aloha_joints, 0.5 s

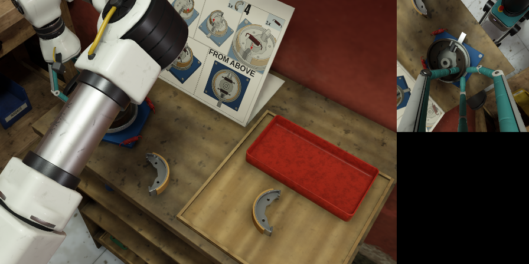R joints 120 9 -118 87 -70 79 149, 525 31 57, 3 -19 -98, -17 97 -19, 20, tips 0 -17 200, 14 8 199, -14 8 199. Torso joints 255. Base. Camera 43 -523 858, 52 28 -81, 47 -88 0
[2.103, 0.159, -2.055, 1.513, -1.222, 1.384, 2.592, 0.12, 0.000, -0.017, 0.200, 0.014, 0.008, 0.199, -0.014, 0.008, 0.199, 0.255, 0.000, 0.000, 0.000]

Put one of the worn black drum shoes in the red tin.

[2.099, 0.164, -2.055, 1.516, -1.225, 1.376, 2.592, 0.00, 0.000, -0.009, 0.199, 0.007, 0.004, 0.199, -0.009, 0.005, 0.200, 0.255, 0.000, 0.000, 0.000]
